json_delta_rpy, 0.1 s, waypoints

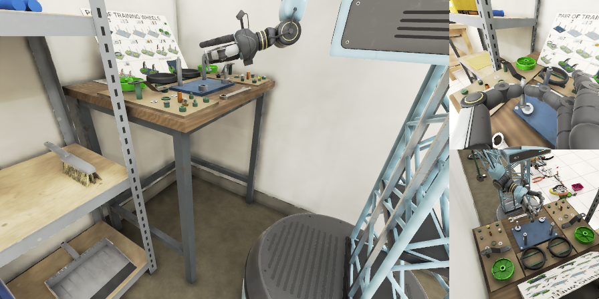R 580 -87 933, 79 54 -27, 57 -82 0, 1, tips 0 -15 158, 30 101 174, 0 10 160, -30 106 172. Base. Camera 146 586 1012, 40 -78 -49, -88 -48 3

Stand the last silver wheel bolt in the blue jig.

{"arm": {"position": {"x": 14.7, "y": -4.5, "z": -19.1}, "rotation": {"roll": 3.9, "pitch": -6.0, "yaw": -6.7}, "grip": 0.00, "thumb": {"thumb_x": 0.0, "thumb_y": 2.0, "thumb_z": -1.1}, "index": {"index_x": 0.0, "index_y": -0.1, "index_z": 0.0}, "middle": {"middle_x": 0.0, "middle_y": -4.3, "middle_z": -2.3}, "ring": {"ring_x": 0.0, "ring_y": 5.0, "ring_z": -3.6}}}
